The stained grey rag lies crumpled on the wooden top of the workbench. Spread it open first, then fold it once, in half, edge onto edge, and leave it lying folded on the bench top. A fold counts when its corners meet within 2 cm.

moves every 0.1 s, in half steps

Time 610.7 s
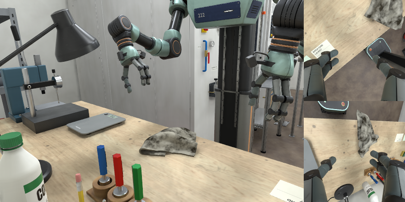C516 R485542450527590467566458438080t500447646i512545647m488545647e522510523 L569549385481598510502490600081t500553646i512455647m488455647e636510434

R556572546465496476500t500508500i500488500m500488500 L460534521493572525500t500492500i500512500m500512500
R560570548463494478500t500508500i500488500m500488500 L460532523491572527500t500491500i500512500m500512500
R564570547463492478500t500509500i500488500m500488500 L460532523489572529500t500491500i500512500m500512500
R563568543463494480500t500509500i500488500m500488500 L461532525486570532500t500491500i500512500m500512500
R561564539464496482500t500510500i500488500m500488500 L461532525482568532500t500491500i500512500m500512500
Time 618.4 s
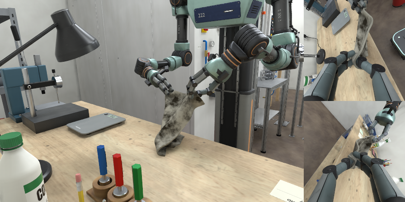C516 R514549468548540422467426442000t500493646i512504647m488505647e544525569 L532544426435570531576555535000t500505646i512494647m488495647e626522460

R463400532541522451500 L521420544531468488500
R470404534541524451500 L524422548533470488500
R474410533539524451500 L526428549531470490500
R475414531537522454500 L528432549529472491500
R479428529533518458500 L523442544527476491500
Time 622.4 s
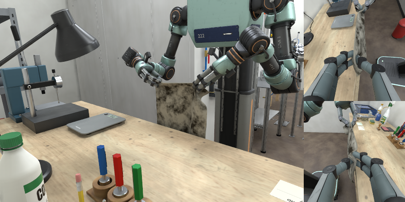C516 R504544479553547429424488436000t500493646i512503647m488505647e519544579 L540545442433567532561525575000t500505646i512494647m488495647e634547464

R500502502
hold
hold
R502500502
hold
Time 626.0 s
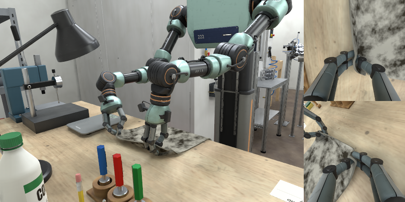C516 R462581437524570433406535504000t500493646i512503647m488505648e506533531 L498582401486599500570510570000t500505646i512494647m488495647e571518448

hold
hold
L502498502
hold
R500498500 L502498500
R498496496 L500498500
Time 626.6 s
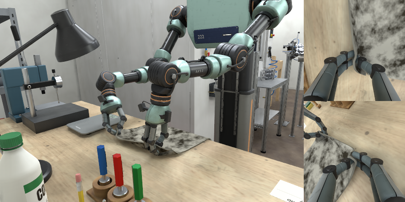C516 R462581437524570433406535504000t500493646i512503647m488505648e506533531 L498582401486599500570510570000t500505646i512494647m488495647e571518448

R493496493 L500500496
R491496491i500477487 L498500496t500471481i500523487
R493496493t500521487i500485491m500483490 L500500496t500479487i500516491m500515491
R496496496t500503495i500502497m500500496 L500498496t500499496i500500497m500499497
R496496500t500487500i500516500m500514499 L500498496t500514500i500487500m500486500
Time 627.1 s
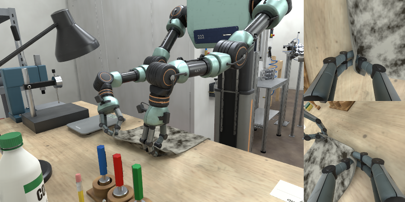C516 R460581435524570433407535504000t500492645i512505646m488506646e504530529 L497583400486599500570510570000t500506644i512493646m488494645e570515446

Rt500484500i500518500m500516499 Lt500518500i500485500m500484500
R498496502t500483502i500518501m500517501 L502496498t500519501i500484500m500483501
Rt500492500i500508500m500508500 L502496498t500509500i500492500m500492500
R496496500t500498500i500502500m500502500 L501496492498494502500t500502500i500497500m500498500
R492498501502502502500t500501500m500499500 L503498488496486504500t500500501m500499500
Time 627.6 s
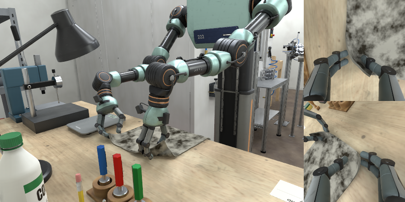C516 R458581435523571433406535504028t500477645i512522646m488522646e503529528 L496583398485599499568511572028t500524645i512478646m488478646e569514445

R486498502502502504500 L506496479495476507500t500494498i500504499m500504499
R484498504503504506500t500501500 L509496471493466509500t500499500i500501500m500501500
R482496504505504507500 L508494465491464509500t500496499i500503500m500503500
R482498502505504507500 L508496465493466509500t500493498i500505499m500505499
R480496500503504508500 L506496463493472509500t500501501i500499501m500499501
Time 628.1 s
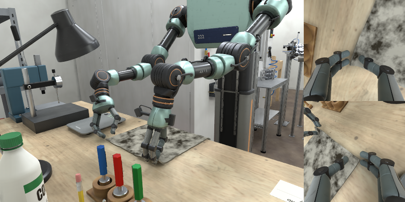C516 R453581435517574435405530509027t500477645i512521646m488521646e501527527 L497582389480597488543520588018t500517644i512482646m488482646e572517445

R480498502503504506500 L506498463493482509500
R480496502503504506500 L504496465495490509500i500497501
R480494504503504508500 L504494465495494509500
R486482504501500510500 L507482469493500511500
R490466503498496516500t500496500i500504500m500504500 L507468477491508511500t500503500i500497500m500497500
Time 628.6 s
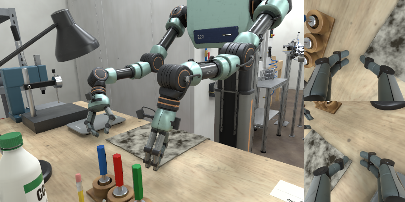C516 R448579435511576436403522511027t500477645i512521646m488521646e500526527 L497580379472594481536528589025t500522646i512479647m488479647e575517441

R501452508493488525500 L513454492487518512500t500505500i500496500m500496500
R514444515489478531500t500497500 L523444507485524512500t500504500i500496500
R525448523488470536500 L533446526483528512500
R536456530488464540500 L543452539481528512500
R542462535489458544500 L548458549481528512500
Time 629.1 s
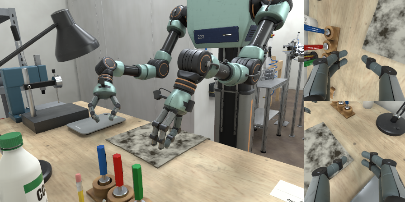C516 R453566440503572430402490485034t500474646i512525646m488525646e507535534 L505567384457587475550545573033t500526646i512475647m488475647e585532450

R545462537487456546500 L550458553481528512500
R538468534488462540500 L544464547483526510500
R529478525491472529500 L534474534489518507500
R517486512496482517500 L518486520494510503500
L507496507498504500500
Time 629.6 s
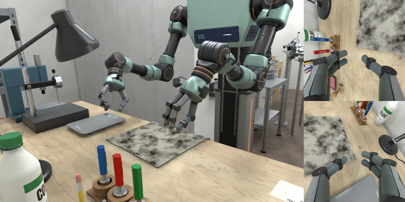C516 R460560447503567426415463462034t500474646i512525646m488525646e513541543 L513560393448581474558557558034t500526646i512475647m488475647e596541460

hold
R500500502
R502498504
hold
hold
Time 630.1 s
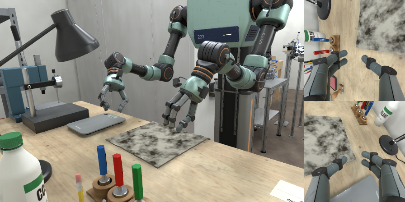C516 R460560447504567426415463462034t500474646i512525646m488525646e513541544 L513560393448581474558557558034t500526646i512475647m488475647e597542460

R502498502
hold
hold
hold
R504498504 L504498504
R512500513497498506500 L511498511498504504500
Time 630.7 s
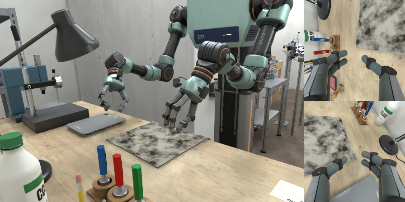C516 R460560447503567426415463462034t500474646i512525646m488525646e513541544 L513560393447581474558557558034t500526646i512475647m488475647e597542461

R523502524495494513500 L525502523495506507500
R543504541492488521500 L545504541491510511500
R561506557489484527500 L561508557487514514500
R575510572486482536500 L576510570484518518500
R581510575484480540500 L581512575482520522500
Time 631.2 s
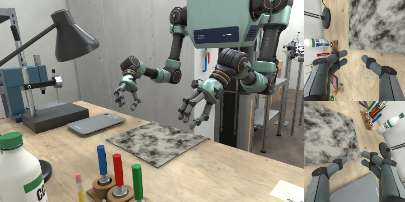C516 R474562461497560420433440457034t500474646i512525646m488525646e527548560 L527562407434571473557570544034t500526646i512475647m488475647e614549473

R583516577483480542500 L581518577482520522500
R581522573483482542500 L579524578481518524500
R578532570483484542500 L573532576479514527500
R576538566480486540500 L569538575479510529500
R569544557482490538500 L560542568481508526500
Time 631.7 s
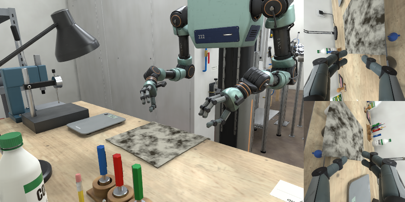C516 R495570479490544411467414462034t500474646i512525646m488525646e552546589 L546570427417548472543587523034t500526646i512475647m488475647e651545495

R558546546484494534500 L551546557483504524500
R542550531485498528500 L537550540486500522500
R526550519488500521500 L523550526488498515500
R519554512492500519500 L514550519489496513500
R517556506492500517500 L508552515491496511500
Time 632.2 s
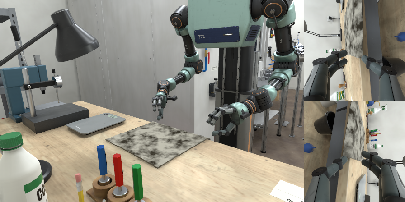C516 R504583486482530406488405471034t500474646i512525646m488525646e566540595 L554582436411531466528595513034t500526646i512475647m488475647e660538507

R513552505494500515500 L506550513493496509500
R508540503495502513500 L505538509495496507500
R504524502497502508500 L503524506496496504500
R502510500
L500502500
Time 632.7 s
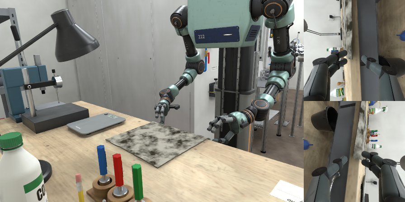C516 R505591486479526406495403475034t500474646i512525646m488525646e568541592 L555590437411526463524597510034t500526646i512475647m488475647e657538509

L500498500
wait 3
R500500498 L498500498
hold
R500500498
hold
hold
R500500498 L498498500
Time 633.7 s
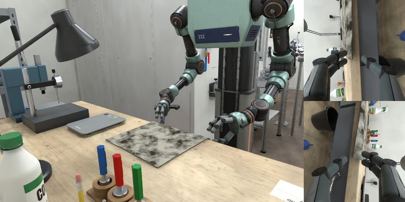C516 R505591486479526406495403475034t500474646i512525646m488525646e568541591 L554590437411526463524597510034t500526646i512475647m488475647e657538508

R496500486 L489496495
R495498474 L477496489
R492498463 L466496484
R489498455 L462494480
R489498459500498500500 L464490482
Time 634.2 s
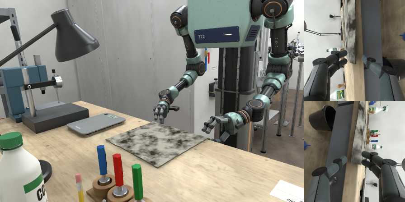C516 R503591479479526406495403475034t500474646i512525646m488525646e567544585 L548589434411526463524597510034t500526646i512475647m488475647e651541507

R492496469t500504500i500496500m500496500 L472490487t500495500i500505500m500505500
R496494484t500505500m500495500 L485492494
R499494494t500505500i500496500 Lt500495500i500505500m500505500
R497492494t500506500i500496500m500495500 L496494498498500502500t500494500i500505500m500505500
Rt500506499i500496500m500495500 Lt500494500i500505500m500505500
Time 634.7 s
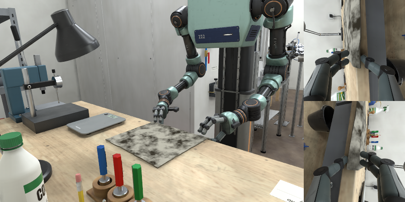C516 R503590475480526406495404474027t500477646i512521646m488520646e567545581 L544588433411526463524597510025t500523646i512480647m488480647e648543506

R496492496t500506499i500496500 Lt500493500i500505500m500505500
R496492498t500507499i500496500m500495500 L498496496t500493499i500506500m500506500
R496492498i500496500m500495500 Lt500492499i500506500m500506500
Rt500506499i500496500m500495500 Lt500492499i500506500m500506500
R496492498t500506500i500496500m500495500 Lt500492499i500506500m500506500
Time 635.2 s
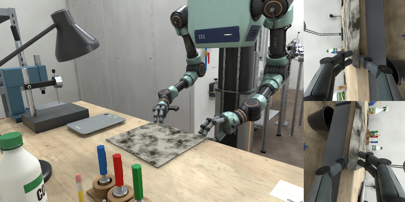C516 R503589475480526406494404474017t500481646i512515646m488514647e567544581 L545588433411526463524597510013t500519647i512488647m488488647e649542506

Ri500496501m500495500 L496494496t500492499i500506500m500506500
R496494498t500506500i500496501m500494500 Lt500492499i500506500m500506500
R496494496t500507499i500495500m500494500 Lt500492499i500506500m500506500
R496492496t500508499i500494500m500493500 L495496494t500492498i500506499m500507499
R496492496t500508499i500494499m500493499 L495494494t500491499
